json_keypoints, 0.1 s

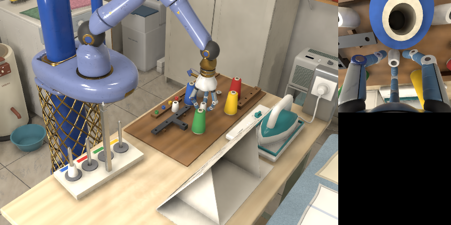R 523 171 40, 0 0 -100, 61 79 0, 42, tips 0 -29 147, 25 14 147, -25 14 146. Base. Camera 1142 -930 916, -47 65 -59, 79 61 4
{"arm": {"points": [522.8, 170.5, 160.1, 503.7, 146.2, 40.1, 541.5, 195.2, 40.1], "thumb": [0.0, -28.9, 146.6], "index": [25.1, 14.4, 146.7], "middle": [-25.2, 14.5, 146.4]}, "base": [0.0, 0.0, 0.000]}

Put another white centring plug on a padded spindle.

{"arm": {"points": [522.8, 170.4, 160.2, 505.5, 148.4, 40.2, 540.0, 193.0, 40.3], "thumb": [0.0, -24.8, 146.6], "index": [21.1, 12.4, 146.7], "middle": [-22.2, 13.0, 146.4]}, "base": [-0.1, -0.2, 0.000]}
